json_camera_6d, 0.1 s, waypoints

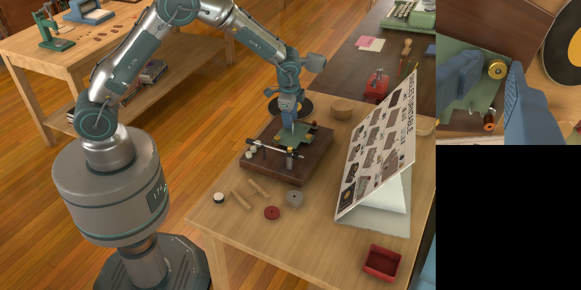R 258 -96 1340, 20 60 78, 39 -78 50, 29. Base. Camera 876, -10 -77 -63
{"arm": {"position": [0.258, -0.096, 1.340], "rotation": [-0.900, -0.200, 0.388, 0.387, -0.776, 0.498], "gripper": 0.029}, "base": [0.000, 0.000, 0.000]}

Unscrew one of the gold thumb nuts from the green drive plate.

{"arm": {"position": [0.262, -0.092, 1.336], "rotation": [-0.336, -0.569, 0.750, 0.883, -0.468, 0.040], "gripper": 0.029}, "base": [0.000, 0.000, 0.000]}
